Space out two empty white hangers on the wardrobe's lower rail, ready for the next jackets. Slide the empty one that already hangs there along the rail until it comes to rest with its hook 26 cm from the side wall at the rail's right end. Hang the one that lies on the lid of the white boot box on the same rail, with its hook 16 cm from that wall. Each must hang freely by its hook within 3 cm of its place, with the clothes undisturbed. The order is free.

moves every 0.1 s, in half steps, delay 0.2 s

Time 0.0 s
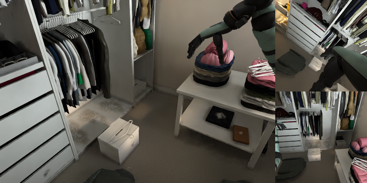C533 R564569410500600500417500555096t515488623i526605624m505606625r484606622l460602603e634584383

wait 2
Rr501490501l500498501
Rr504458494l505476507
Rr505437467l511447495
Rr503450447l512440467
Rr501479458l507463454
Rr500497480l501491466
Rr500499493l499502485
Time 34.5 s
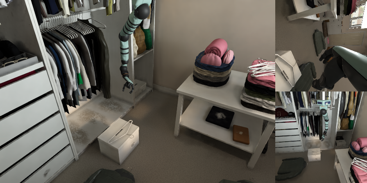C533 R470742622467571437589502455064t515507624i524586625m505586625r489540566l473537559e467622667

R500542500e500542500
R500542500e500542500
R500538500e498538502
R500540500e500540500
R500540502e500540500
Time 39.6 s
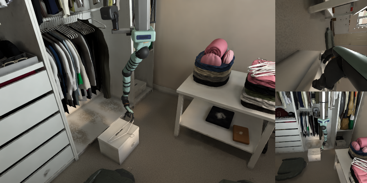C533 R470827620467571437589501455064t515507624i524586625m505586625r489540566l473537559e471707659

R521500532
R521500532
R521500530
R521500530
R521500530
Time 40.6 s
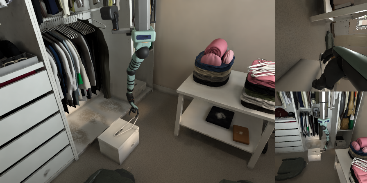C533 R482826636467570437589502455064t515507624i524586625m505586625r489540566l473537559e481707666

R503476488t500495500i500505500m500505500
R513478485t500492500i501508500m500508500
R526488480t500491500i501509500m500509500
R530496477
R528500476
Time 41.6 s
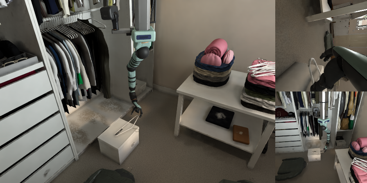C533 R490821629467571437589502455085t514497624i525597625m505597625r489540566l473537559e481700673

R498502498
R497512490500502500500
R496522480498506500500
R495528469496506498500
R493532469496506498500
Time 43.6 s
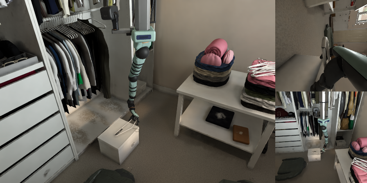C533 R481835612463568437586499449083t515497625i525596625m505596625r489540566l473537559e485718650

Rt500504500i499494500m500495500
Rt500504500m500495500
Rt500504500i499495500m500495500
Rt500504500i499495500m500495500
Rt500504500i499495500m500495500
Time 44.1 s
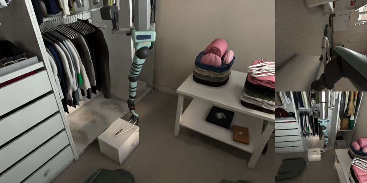C533 R481835612463568437586499449066t515505625i524586625m505586625r489540566l473537559e485718650

Rt500504500i500495500m500495500
Rt500504500i500495500m500495500
Rt499504500i500495500m500495500
Rt499504500i500495500m500495500
Rt500504500i500495500m500495500
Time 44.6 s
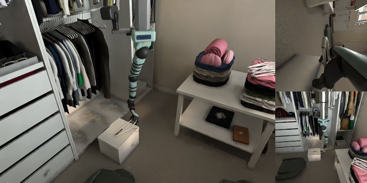C533 R481835612463568437586499449054t516510625i523578625m505579625r489540566l473537559e485718650

Rt500505500i500495500m500496500
Rt500505500i500495500m500496500
Rt500505500i500495500m500496500
Rt500505500i500495500m500496500
Rt500505500i500495500m500496500
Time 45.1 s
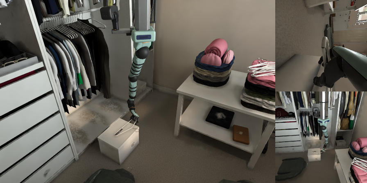C533 R481835612463568437586499449038t515518625i523570625m505571625r489540566l473537559e485718650

Rt500505500i500495500m500496500
Rt500500499i500501500m500496500
Rt500499500i500502500m500496500
Rm500496500
Rm500496500
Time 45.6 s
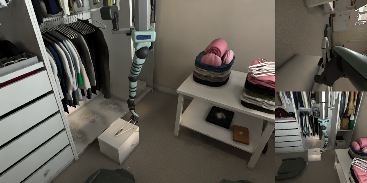C533 R481835612463568437586499449030t515521624i522566625m505566625r489540566l473537559e485718650

Rm500496500
Rm500496500
R500494500t500503500i500499500m500501500e500494500
R500482500t501510498i500496499m500498499l500500499e500482500
R500470500t501513498i500494499m500497498r500500497l500500497e500470498
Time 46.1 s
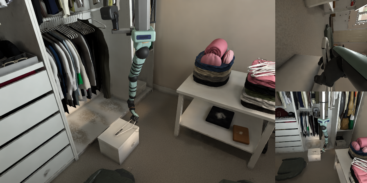C533 R481835612463568437586499449029t515520625i522568625m505560625r489540566l473537559e485718651

R500458500t501512497i500494498m500494497e495458506
R502448500t500511498i500495499m500493497r500500497l500500497e488446519
R500450500i500495499r500500497l500500498e491448515
R500456502l500500498e498456504
R502460496t500508498r500500497l500500498e502462496
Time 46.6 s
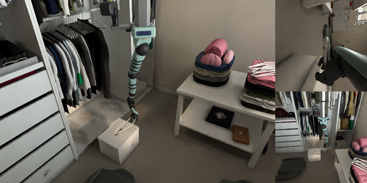C533 R481825612463568437586499449016t516529623i522563624m505557623r489540562l473538556e483705654

R500460498r500501497l500501498e502462496
R500460500e500460498
R500460500e500460500
R500460500m500498500r500501498l500501498e500460500
R500460500e500462498
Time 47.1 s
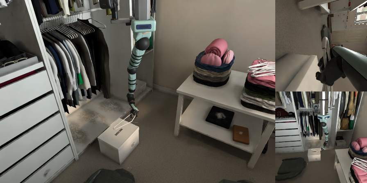C533 R481813612463568437586499449014t515530622i522562624m505556623r488541558l473538553e483694653

R500460500e500462498
R500458500e500460500
R500458500e500460500
R500462500e503464494
R500470500e512474479
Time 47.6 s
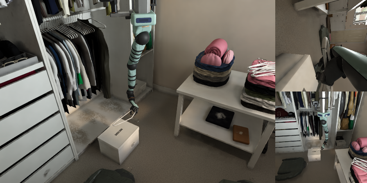C533 R481801612463568437586499449014t515530622i522562624m505557623r488542556l472539551e483683654

R500482498e512486479
hold
hold
hold
hold
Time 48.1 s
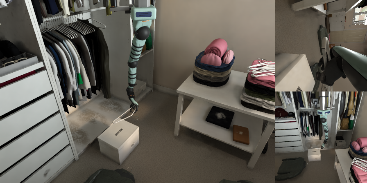C533 R481797612463568437586499449014t515530622i522562624m505557623r488542556l472539551e485679650

hold
R503484492492502499500
R507464485482506496500t499506499i500496499m500497499r500501500l500501499
R510448477472508495500
R513436469466510497500
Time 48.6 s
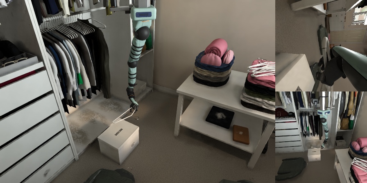C533 R482794610463566434585496448014t515530622i522562624m505557623r488542556l472539551e486678652

R515428467464510497500t501508498m500497498
R513426473464512499500t501511498i500496499m500496498
R512424477464512499500t501513497i500494498m500495498
R514422479464512501500t501513497
R511420485464512503500
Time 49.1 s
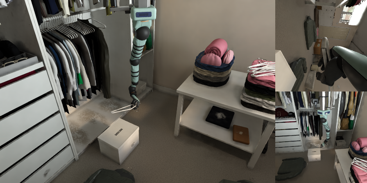C533 R485775602457544421579476444012t514531622i522561624m505555622r488543556l472540550e493676659

R513418487464514503500i500495499
R513416491464516503500
R512416495465516505500
R512418497465516507500
R512418501467518509500
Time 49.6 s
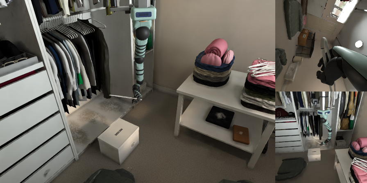C533 R488749599445514418572458444008t514534622i522560623m505554622r488543556l472540550e505673665

R516420501469522509500
R514420505469524509500
R514422503471524509500
R512426501473524510500
R510428505475526510500
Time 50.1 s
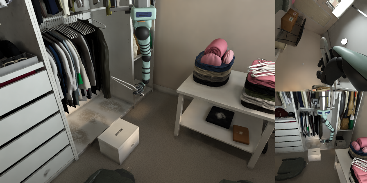C533 R490726600429487431564448444008t514534621i522560623m505554622r488543556l472540550e525670667

R508432503475528510500
R506434503477530508500
R502438502477530508500
R498440504479530508500t501505499i500496499m500499500e581494447
R496442504479530508500t501503500i500497500m500501501e578496437
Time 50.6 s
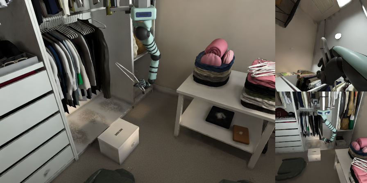C533 R491707603415468457553439440008t514534621i522560623m505553622r488543556l472540550e546666661

R491444505479530506500t501505499i500496499m500499500e575496428
R489448509480530504500t501509498i500495498m500498499e570500410
R487452509482528504500t500507498i500496498m500499499e562506391
R485458509481528506500t500509498i500496499m500498499
R483458512479528506500t500510498
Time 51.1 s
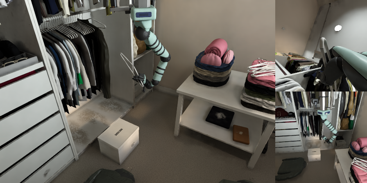C533 R488692606409459489539430439008t515533622i522559622m505554622r488543556l472540550e566665639

R480454520479528506500t500506499i500498500m500499500
R478452524477528506500t500502500i500498500m500501501
R476454526475528506500t501503500
R475454532475526508500t501506499i500496499m500499500
R472454538475526510500t501510497i500495498m500497498
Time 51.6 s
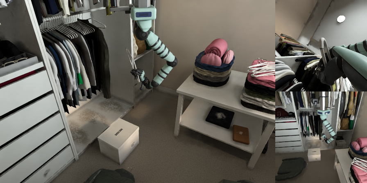C533 R483679613413455522527420447011t514532622i522560623m505555623r488543556l472540550e574665613

R470452543473524510500t501511497i500494498
R471450552471520511500t501513497i499492498m500494498
R472448560473516514500
R470448564474512516500
R472448568474508516500
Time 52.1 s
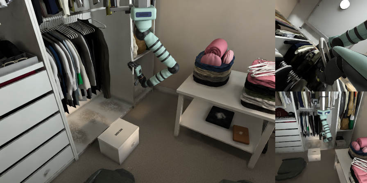C533 R476667626424456548526412461005t515535621i521558622m505552621r488543556l472540550e567667583

R474448570478502516500
R478450566482498516500
R486466547489498511500
R492484521494498503500
R499492512496496502500
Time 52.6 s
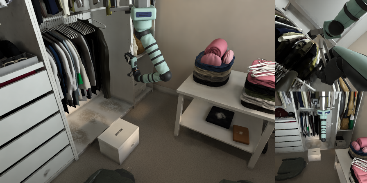C533 R469652645433456560539411478005t515534622i521557622m505552622r488543556l472540550e547673566

R499492510
R495490510498498502500t500505499i500497500m500500501r500500499
R497490512
R497492512500498502500t500507499
R497492512498498502500t500507499
